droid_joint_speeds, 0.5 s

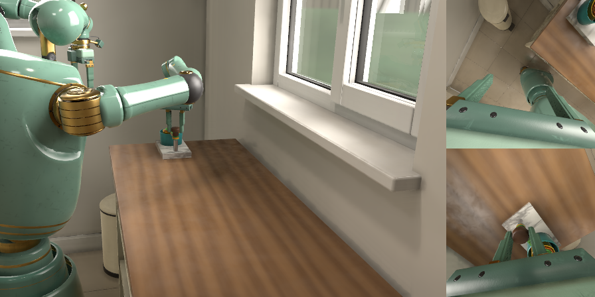R joints 111 6 -91 73 -121 112 171, 567 10 105, 0 -1 -100, -64 77 -1, 33. L joints 20 134 15 129 164 -92 65, 366 303 246, 0 0 -100, 0 -100 0, 110. Torso joints 188. Base. Camera -349 -1294 541, 63 72 -30, 76 -65 3

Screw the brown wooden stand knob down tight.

[0.00, 0.00, 0.00, -0.01, 0.00, 0.00, 0.01, 0.49, 0.00, 0.00, 0.00, 0.00, 0.00, 0.00, 0.00, 0.00, 0.000, 0.000, 0.000, 0.000]
